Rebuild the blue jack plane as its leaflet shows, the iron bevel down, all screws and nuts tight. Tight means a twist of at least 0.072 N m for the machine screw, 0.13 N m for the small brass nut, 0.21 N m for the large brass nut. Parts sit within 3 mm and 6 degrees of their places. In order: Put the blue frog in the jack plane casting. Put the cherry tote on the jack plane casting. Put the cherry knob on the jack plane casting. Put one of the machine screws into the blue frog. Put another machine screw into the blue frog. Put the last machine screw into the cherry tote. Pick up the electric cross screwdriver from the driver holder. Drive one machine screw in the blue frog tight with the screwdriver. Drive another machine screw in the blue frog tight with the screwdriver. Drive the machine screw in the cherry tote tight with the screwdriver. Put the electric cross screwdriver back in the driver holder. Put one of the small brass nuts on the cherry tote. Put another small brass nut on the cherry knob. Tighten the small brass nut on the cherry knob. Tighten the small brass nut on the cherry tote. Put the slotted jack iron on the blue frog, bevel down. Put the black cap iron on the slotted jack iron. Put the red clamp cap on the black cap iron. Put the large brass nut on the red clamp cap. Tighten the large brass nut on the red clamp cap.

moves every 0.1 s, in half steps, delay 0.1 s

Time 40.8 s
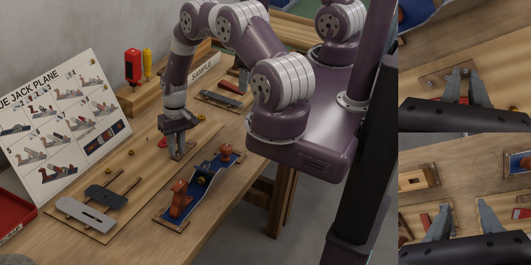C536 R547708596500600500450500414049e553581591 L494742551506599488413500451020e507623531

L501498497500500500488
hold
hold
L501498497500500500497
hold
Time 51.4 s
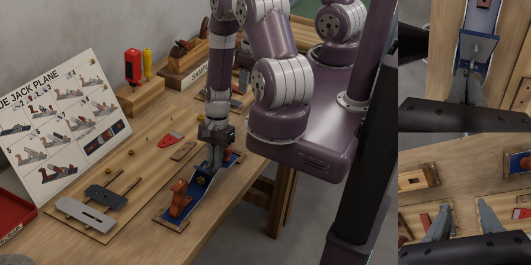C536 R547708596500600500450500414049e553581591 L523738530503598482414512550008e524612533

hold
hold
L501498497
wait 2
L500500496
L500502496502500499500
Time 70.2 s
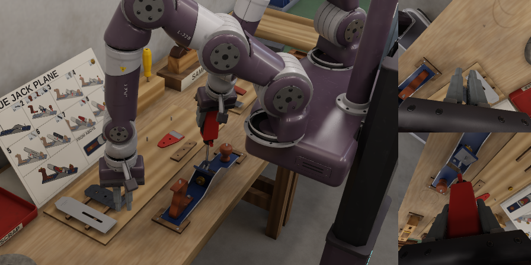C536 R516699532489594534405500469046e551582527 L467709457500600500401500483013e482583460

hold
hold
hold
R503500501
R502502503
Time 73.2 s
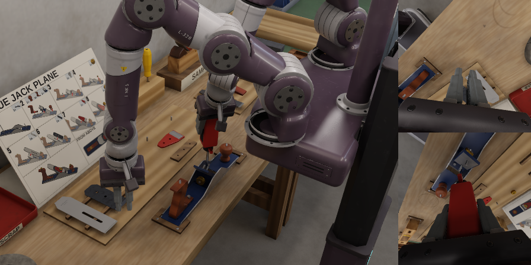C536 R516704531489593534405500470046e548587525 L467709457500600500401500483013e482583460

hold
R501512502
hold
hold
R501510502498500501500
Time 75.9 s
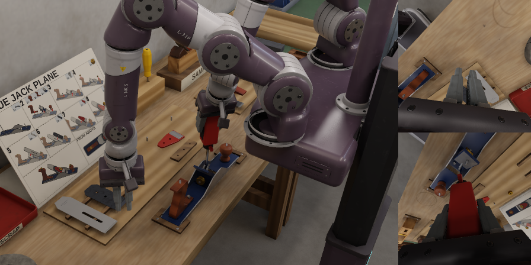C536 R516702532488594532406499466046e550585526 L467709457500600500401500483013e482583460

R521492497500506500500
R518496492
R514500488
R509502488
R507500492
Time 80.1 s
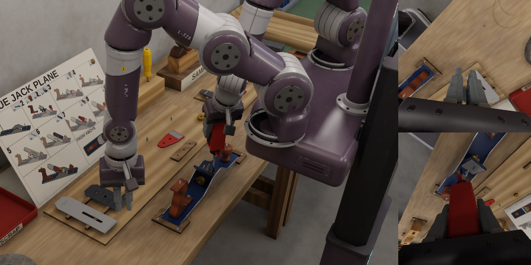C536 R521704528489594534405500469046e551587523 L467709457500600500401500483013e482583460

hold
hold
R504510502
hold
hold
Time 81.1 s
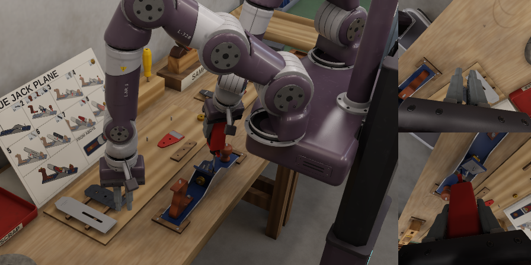C536 R521704528489594534405500468046e551587523 L467708457500600500401500483013e482583460

R504498502498498501500e502500503
R503494501498496501500e502498503
R503490501e502494503
R503486501e503490501
R502484499
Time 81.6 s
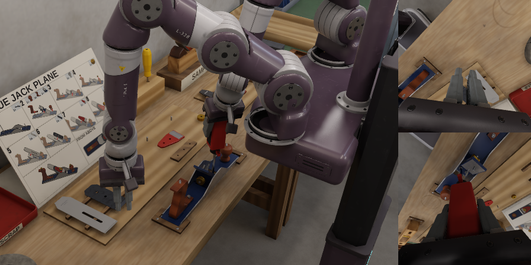C536 R521704529488594532406500466046e551586523 L467708457500600500401500483013e482583460

hold
hold
hold
hold
R506482503500502500500
R507462505
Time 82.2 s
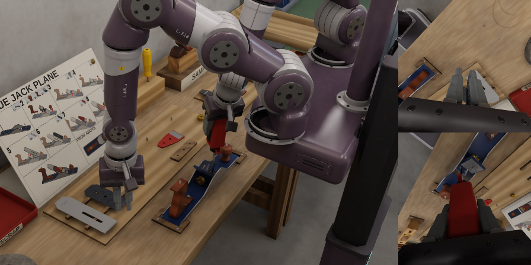C536 R521702529488594532406500466046e552584524 L467709457500600500401500483013e481583459

R503444501500504500500
R495432491
R479428471500500500500
R464434449500496500500
R454462432502494499500
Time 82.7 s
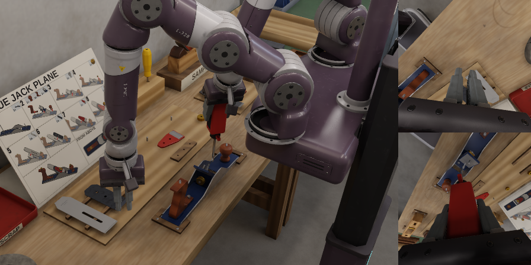C536 R519688526488594532406499467046e557574526 L467708458500600500401500483013e481583459

R447494422500492500500
R451532429498492501500
R460558442498492501500
R476566461499494503500
R487560477
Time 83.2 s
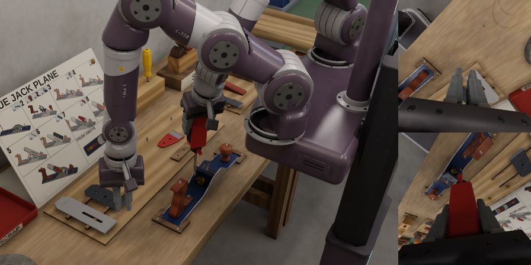C536 R506690508488594533408501462046e549583516 L467709457500600500401500483013e481583460

R497546490
R502530499498498501500
R503514501
hold
hold
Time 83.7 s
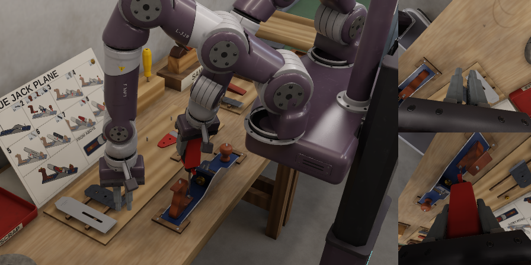C536 R503702505486594532409500460046e545592512 L467709457500600500401500483013e481583460

hold
R505498502
R505502502
R505506502
R504506500
R503506501
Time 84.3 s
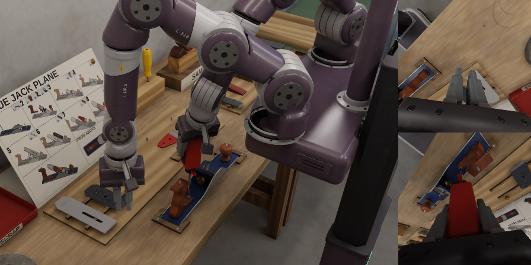C536 R504703505486594532408500460046e545593511 L467709457500600500401500483013e481583460

R503506501
hold
hold
R503506501
hold
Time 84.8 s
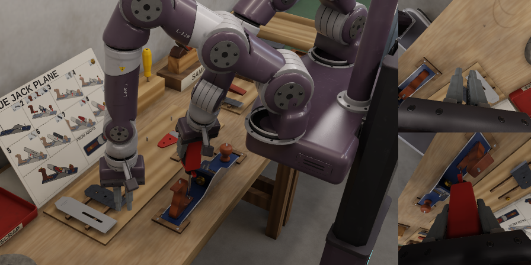C536 R504704505486594532408500460046e545594511 L467709457500600500401500483013e481583460

R504506502
hold
R504508502
hold
hold
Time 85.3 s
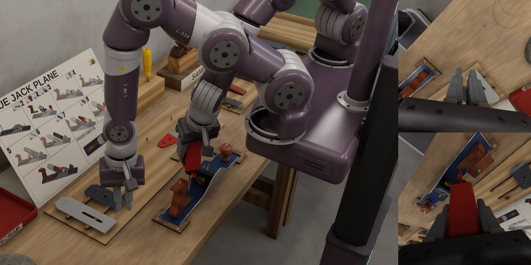C536 R504704505486594532408500460046e545594511 L467709457500600500401500483013e481583460

hold
hold
R504508502
hold
R504508502
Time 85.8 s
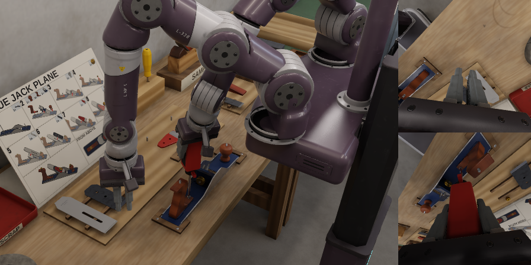C536 R504704505486594532408500460046e545594511 L467709457500600500401500483013e481583460

hold
hold
R503510501
hold
hold
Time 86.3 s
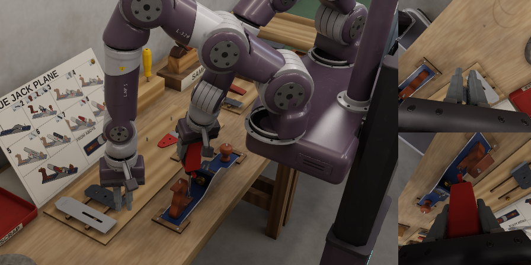C536 R504704505486594532408500460046e545594511 L467709457500600500401500483013e481583460

hold
R502510503
hold
hold
hold
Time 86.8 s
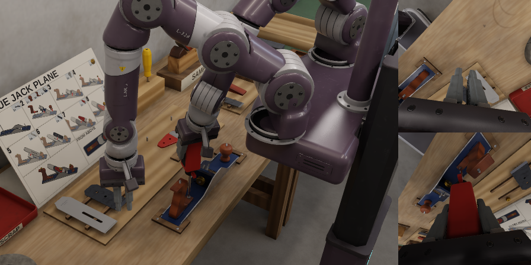C536 R504704505486594532409500460046e545594511 L467709457500600500401500483013e481583460

hold
hold
hold
hold
hold
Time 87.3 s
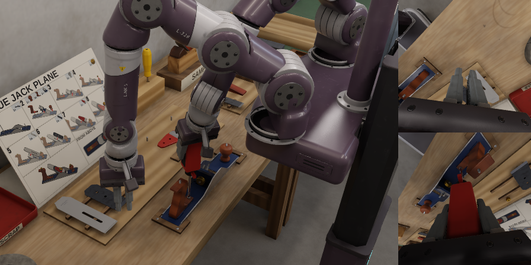C536 R504704505486594532409500460046e545594511 L467709457500600500401500483013e481583459

hold
hold
hold
hold
hold
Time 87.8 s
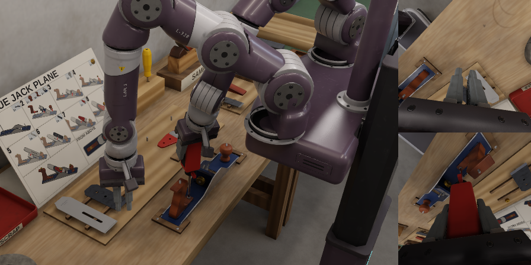C536 R504705505486594532409501458046e545594511 L467709457500600500401500483013e481583460

R505504502
R504500502498504501500
R504498502498500501500
R504496502498498501500
R503492501500496500500
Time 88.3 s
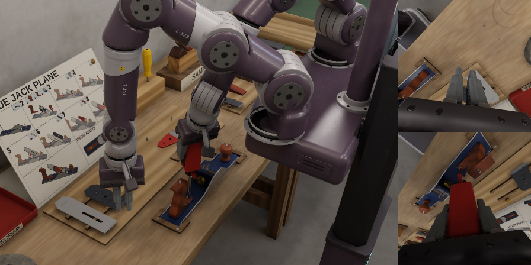C536 R504704505485594532409500458046e545594511 L467709457500600500401500483013e481583460

R503486501
R504484500
R504486500
hold
hold
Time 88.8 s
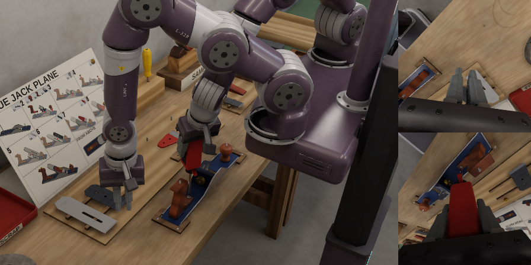C536 R504702505485594531410500456046e546592512 L467709457500600500401500483013e481583460

hold
hold
R503482501500502500500 L496506525500490500517
R503464505 L487516554500480500500
R498454517498502501500 L477528582500472500500
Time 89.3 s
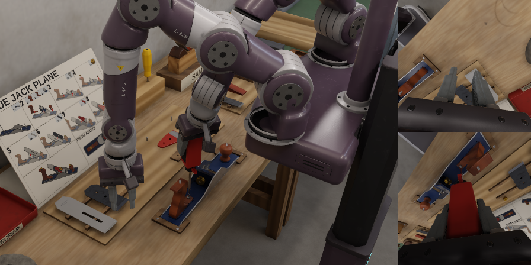C536 R504701505485594532410500456046e546591512 L466709459500600500402500480030e481583461

R492452534 L471536604501466502500
R480460558500496500500 L468540615501460502500
R467470579502490499500 L468542617500458500500
R458478595502486499500 L468542617500458500500
R454484605500482500500 L467542616501460502500
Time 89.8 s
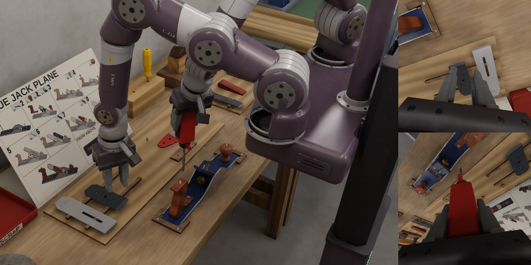C536 R498690519484594530412500453046e546583521 L457721489501600499416500446030e476594483

R451486608500482500500 L467540616502460503500
R452486610500482500500 L468540615503460501500
R454486609501482502500 L470542609503462501500
R453488607501482502500 L473542598503464501500
R451488608501482502500 L482538570504474502500
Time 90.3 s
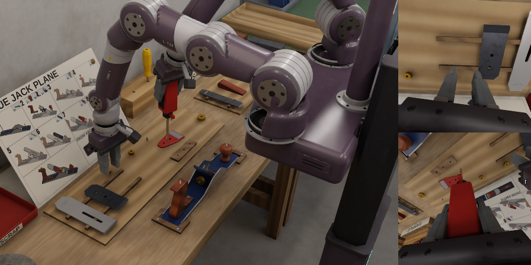C536 R484687549480594526421500438046e541580539 L448732519501600499440499420030e477611503

R449486609501482502500 L491530544502484503500
R450484607501482502500 L496516521
R450484607501482502500 L501504506
R451484608503482501500
R453486607504482502500
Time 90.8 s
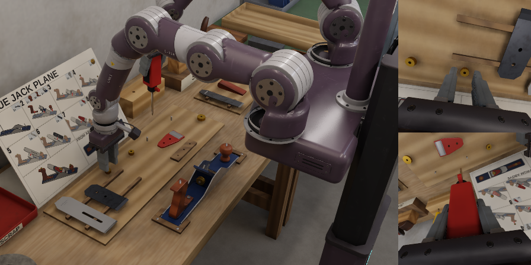C536 R471685578476595522433500426046e536581557 L446738527500600500449499414030e479621509

R450486607502480503500
R450486607502482503500
R453490603502482503500
R458494595502484503500
R466506574502488503500
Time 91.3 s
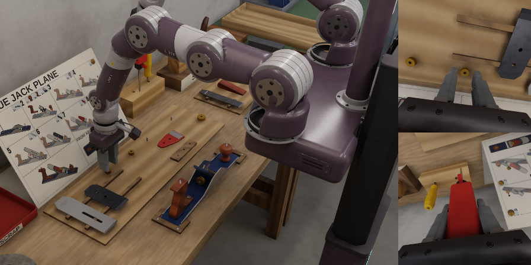C536 R458683607472594518446500416046e531591573 L446738527499600500449500414030e479621509

R478516550502492503500
R489522525
R497522506501498502500
R501514497
hold
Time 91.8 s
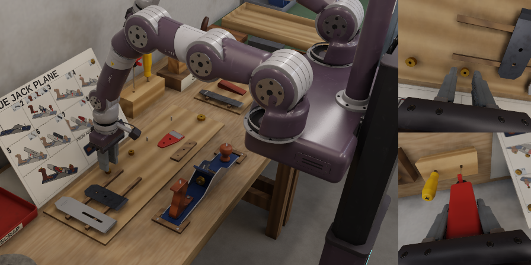C536 R453688617469594517451500413046e528602581 L446738527499600500449500414030e479621509

hold
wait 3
L501498497
hold
R502494496
hold
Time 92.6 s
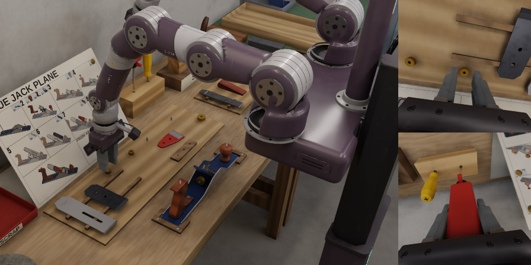C536 R453688616469594517451500413046e527602581 L446738527499600500449500414030e479621508

R503496498
L502500499
R502502499 L499510503
R502508499 L498522504501498497500
R503514498 L498528501
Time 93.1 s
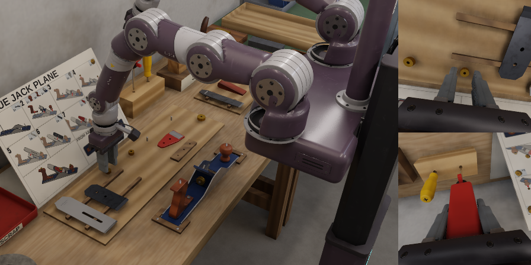C536 R453689616469594517451500413046e527603581 L446740528500600500449500414030e479623508

R503520498 L502524499
R502536499 L503512498
R503550498
R503552498
R503546498
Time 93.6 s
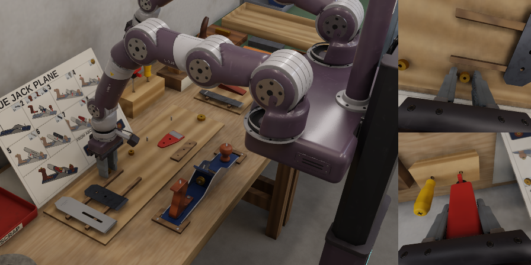C536 R453699616469594517451500413046e526609581 L445744528501600500450500413030e479628508

R503532498
R503518498
R503506498
hold
hold
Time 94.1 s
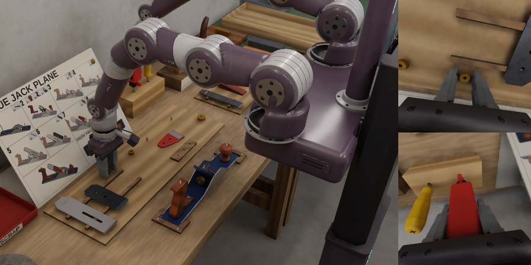C536 R453707616469594517451500413046e525616582 L445744528501600500450500413030e479628508

R503498498500500500516 L502498499500500500482
hold
hold
hold
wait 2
R504490500 L503492501
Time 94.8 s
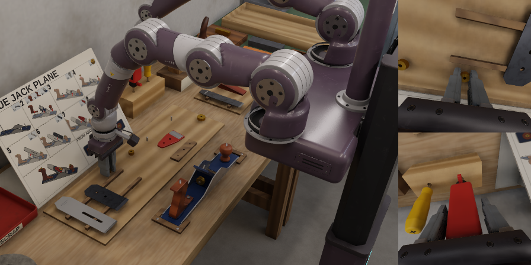C536 R453707616469594517451500413062e525616582 L445744528501600500450500413017e479628508

R506478499 L503482501
R507462496 L507472496501494502500
R512446493 L515464489500480500500
R514428488500498500500 L525460483500462500500
R513414479501496497500 L539460476500442500500
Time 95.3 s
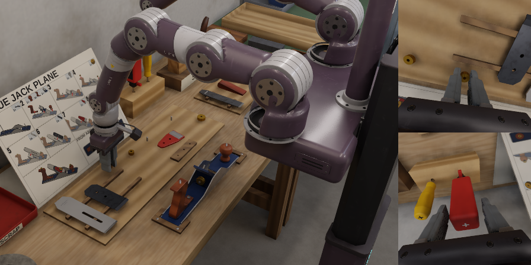C536 R454697615469594517451500413062e526608581 L447738526500600500459500409017e479622508

R512412461501492493500 L550464467499426498500
R510416441499488489500 L557468463499416498500
R510432421497484486500 L559468462499412498500
R510454405497480483500 L559468462499410498500
R511474390498476480500 L561470461499410498500
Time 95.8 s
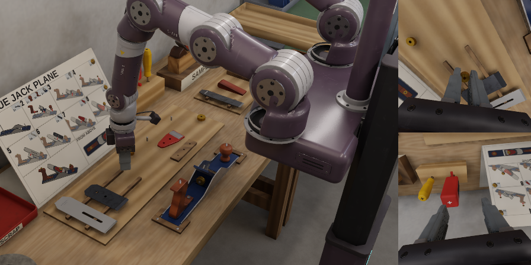C536 R456677601475596514461503408062e530591574 L461729517500600500532500405017e480607506

R512490380495474480500 L560470464500410500500
R511498390495476482500 L553474468500420500500
R510502416496482484500 L542480474499438498500
R508502433496486489500 L534484478499450498500
R508504440495486491500e494504485 L531484482500454500500e516484488
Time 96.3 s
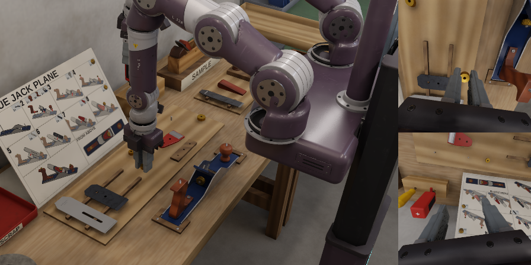C536 R458675574488599507480505402062e528588561 L474722509500600500586500449017e483596504

R509518439495486491500e494502490 L538480478500444500500e534484478
R510538437496486489500 L549476470502430499500
R509560442497488490500 L557472463502420499500
R506590458497490495500 L562472463502416499500
R502608471498494497500 L563472464499414498500
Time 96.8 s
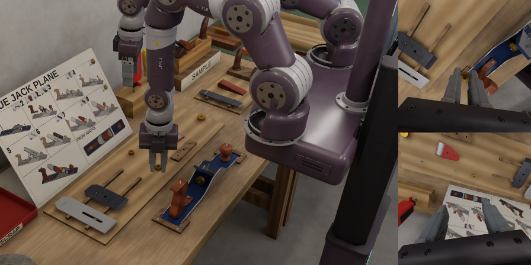C536 R460686558496600503493502400062e523593554 L485717501499600501599501510017e494591497

R503616480499496498500 L559474466499416498500
R503618485497496499500 L550484471499428498500
R505618484497494499500 L540498477499446498500
R506616483 L528510484499466498500
R504610486498496501500 L514518492500484500500
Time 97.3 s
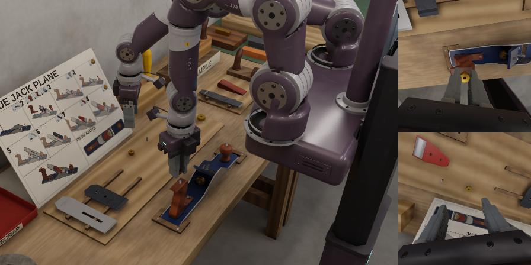C536 R460718552500600501498501400062e516616551 L498713493499600500573500569017e506586489

R503594489 L505518497
R502572495498498501500e510588497 L504508500500500500500
R502544496e510562501
R502518499
R503504501
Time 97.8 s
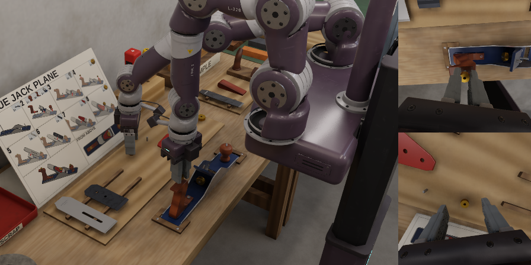C536 R460737550501600500500500400062e517639550 L498716493500600500570500572017e508589488

hold
hold
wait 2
R502498503 L502498503
hold
hold
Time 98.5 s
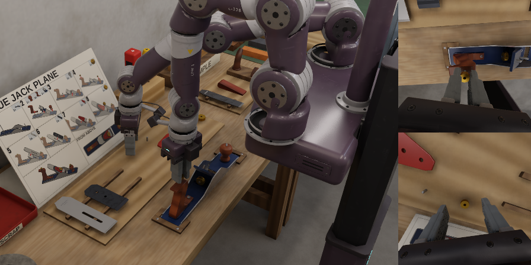C536 R460738550500600500500500400062e517640550 L498716493500600500570500572017e508589488

hold
R500512500500500500468 L503502498
R497526499 L503506498
R499532498 L503508501
R500526500 L503508501
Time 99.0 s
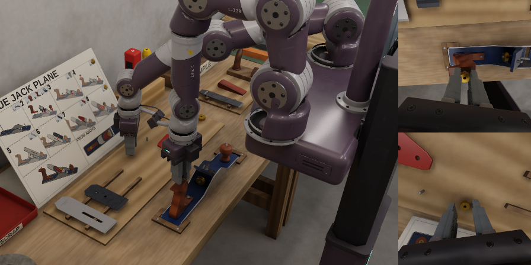C536 R459741550501600500500500400030e518646550 L498717493500600501570500572017e508590488

R503516501 L503508501
L503506501
L503504501
hold
hold
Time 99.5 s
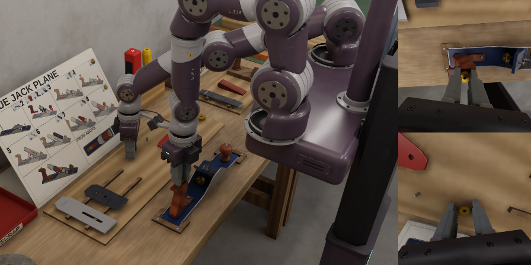C536 R460744550500600500500500400030e520653550 L498718493499600501570500572017e508592488

R500498500501500502482
hold
hold
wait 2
R503498501500500500494
R503496501
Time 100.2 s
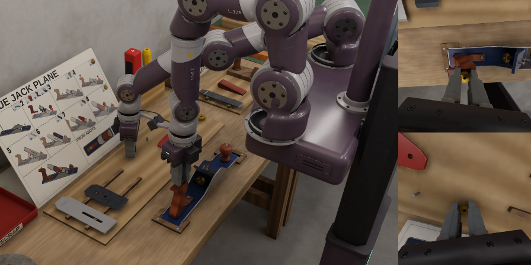C536 R459745550500600501500501400017e520653550 L498718493499600500570500571017e508592488

R503488501
R504476500500496500500
R516466500500484500500
R532462500499466498500
R556464501499442498500
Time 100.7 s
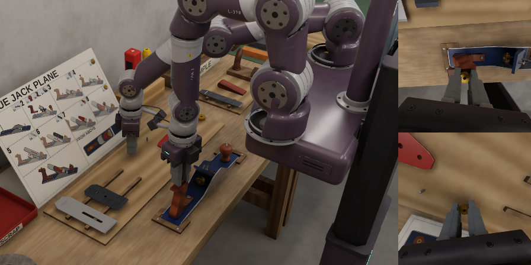C536 R461740550499600500508501400017e518643550 L498719493499600500570500571017e508592488

R572470501499422498500
R582474499502410499500
R588478501502406499500
R590480500501404497500
R591482501501402497500
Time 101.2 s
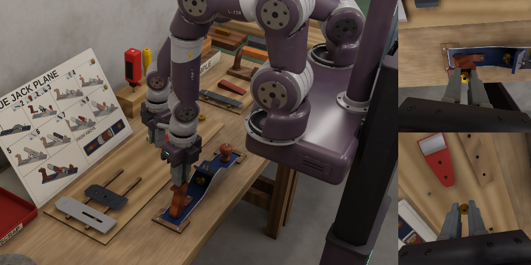C536 R481733550498600500576501434017e519618550 L498719493499600501570500571017e507592488

R590482500501402497500
R588482501502402499500
R586482502502402499500
R587482499501402497500
R587482499501404497500
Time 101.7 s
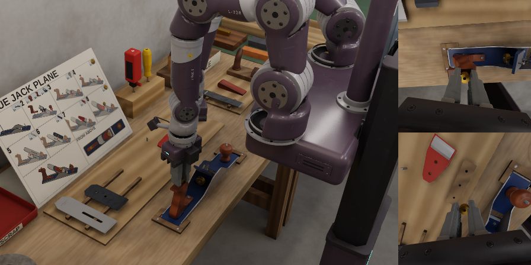C536 R505728550499600500598501521017e525605550 L498719493499600500570500571017e507592488

R590482500502404499500
R588482501502406499500
R581486500500412500500
R566500499499430498500
R548512500501450497500
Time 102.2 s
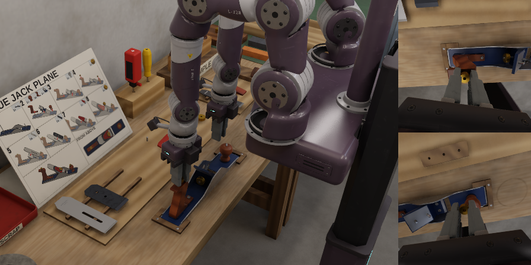C536 R527724549499600500548501588017e536598549 L498719493499600500570500571017e507592488

R528520500502472499500
R512522500500490500500
R504512500
hold
R500500500
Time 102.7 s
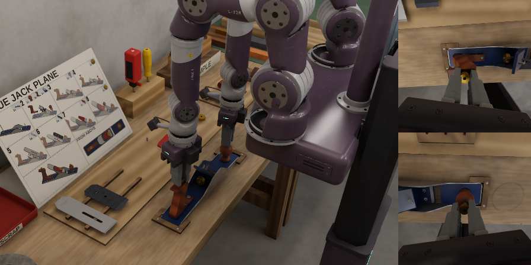C536 R532728549500600500531500595017e541602549 L498719493499600500570500571017e507592488

hold
hold
R501500502
R501504502
R503506501
R503508501
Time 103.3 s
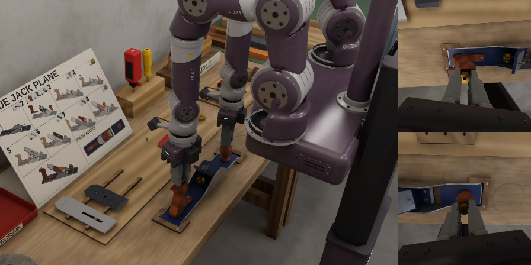C536 R531729549500600500531500595017e541603549 L498719493499600500570500571017e507592488

R503508501
R503510501
R503510501
hold
hold
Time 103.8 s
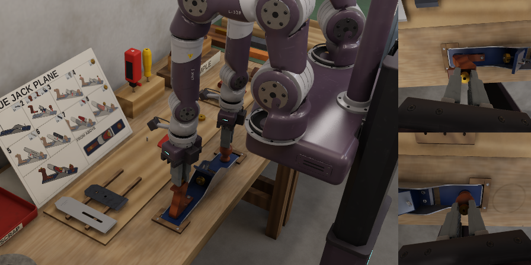C536 R531730549499600500531500595017e541604549 L498719493499600500570500571017e507592488

hold
R500500500500498500514
R500500500500498500506
hold
hold
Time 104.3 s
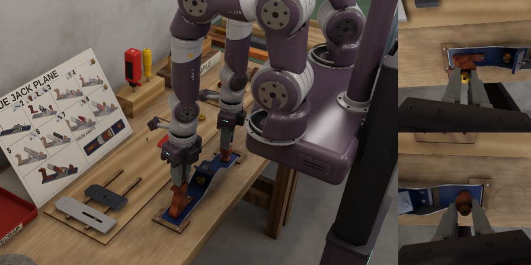C536 R531731550500600500531500595022e541604549 L498719493499600500570500572017e507592488

hold
hold
R502500499500502500489
hold
hold
hold
